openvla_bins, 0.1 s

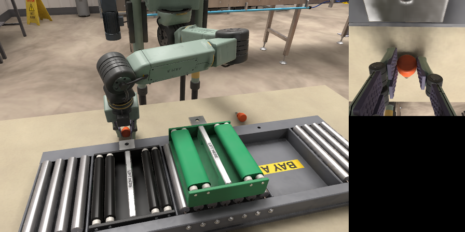R -146 45 729, -8 56 82, -98 12 -18, 27. Base. Camera 1307, 1 -81 -58

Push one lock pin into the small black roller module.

128 123 124 123 129 127 33 128 128 128
